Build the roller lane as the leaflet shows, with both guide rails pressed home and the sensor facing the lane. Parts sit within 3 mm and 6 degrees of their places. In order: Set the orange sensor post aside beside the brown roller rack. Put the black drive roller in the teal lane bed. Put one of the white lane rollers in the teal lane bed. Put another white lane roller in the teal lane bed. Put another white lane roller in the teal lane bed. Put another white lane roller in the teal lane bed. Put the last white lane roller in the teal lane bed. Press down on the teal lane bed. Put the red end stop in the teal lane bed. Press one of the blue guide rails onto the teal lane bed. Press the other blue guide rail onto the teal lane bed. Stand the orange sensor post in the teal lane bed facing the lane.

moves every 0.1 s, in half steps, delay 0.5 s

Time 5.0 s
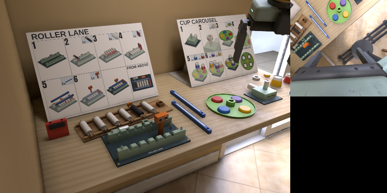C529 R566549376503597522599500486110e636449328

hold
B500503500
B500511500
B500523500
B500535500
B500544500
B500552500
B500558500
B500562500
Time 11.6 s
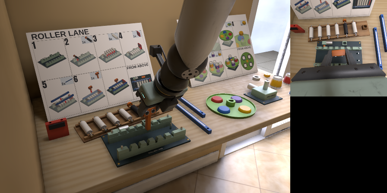C529 R498588385470581550585499552039e530469302

R409512465
R434528473
R463540483
R484530495
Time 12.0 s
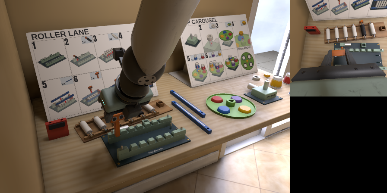C529 R477587376469581550585500552039e526470297

hold
hold
hold
hold
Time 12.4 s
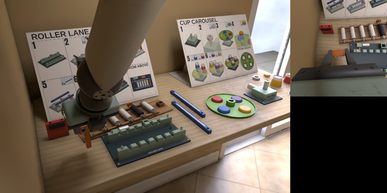C529 R461590370469581550585500553039e520476295

hold
R502500500
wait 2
R500508500
R500516500
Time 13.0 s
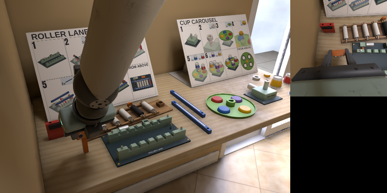C529 R459594369469581550585500553039e517479294

R500516500
R500512502
R500508500
hold
hold
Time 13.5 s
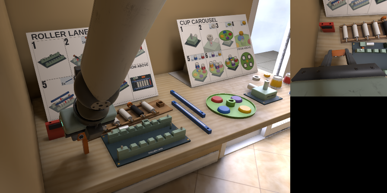C529 R459595369469581550585500553039e516480294

R500500500500500500512
hold
hold
hold
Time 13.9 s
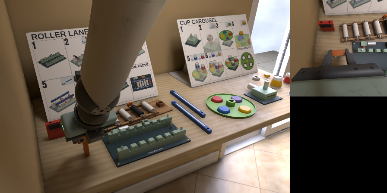C529 R459598369469581550585500553039e514482293

R500492500
R500478500
R502456504498500500500
R507432508496500502500
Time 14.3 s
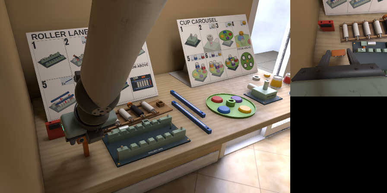C529 R459598369468581550585500553051e514482293

R520432529494500504481
R538462557492498505500
R550496581492498505500
R552516586492498507500
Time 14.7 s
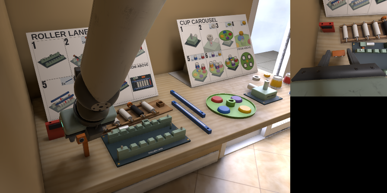C529 R459594369468581550585500553051e516480293

R552524584490498507500
R556526586490498507500
R556524586492498507500
R554526584492498507500
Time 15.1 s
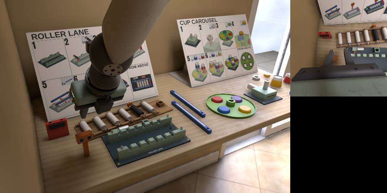C529 R464583376466582547584504553032e530470306

R554528586490500507500
R556526586490500507500e606556599
R550528577492498507500
R536534559494498506500
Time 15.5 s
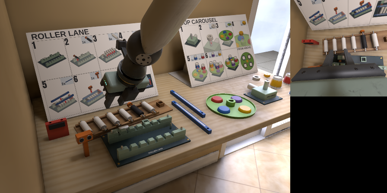C529 R477588397462583541583512554032e543472329

R523528536496500504500
R509514513
hold
hold
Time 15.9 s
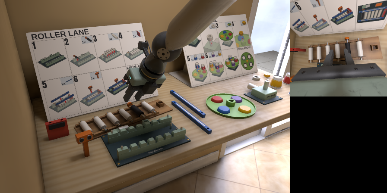C529 R489594416458584535582519554032e564482351

hold
R494522496
R490544495
R490546495
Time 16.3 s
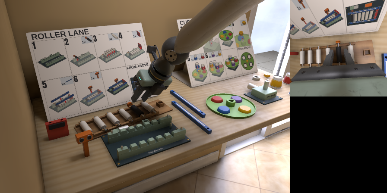C529 R493599422455583533581523553032e574491361

R494534494
R496518496
R500506500
hold
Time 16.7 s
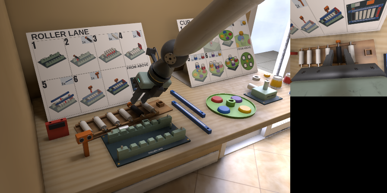C529 R492602421455583533581523553032e572492361

hold
R500500500500500500478
hold
hold
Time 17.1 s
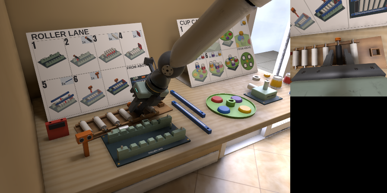C529 R491608421455583533581523553032e567496362

hold
R500498500
R500486500
R500470496
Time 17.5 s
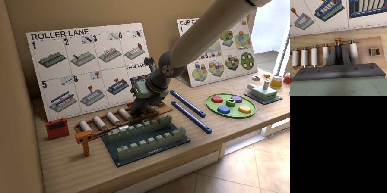C529 R491608421455583533581523553019e567496362

R496458472496502504500
R490454449495504508500
R484466423495506510500
R481480405493508511500
R481486401493508511500
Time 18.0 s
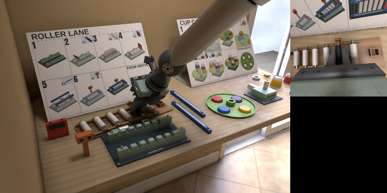C529 R491607421455583533582523553018e568495361

R483488401493506511500
R483492401495506510500
R483498405495508508500
R487512427494506506500e459490463
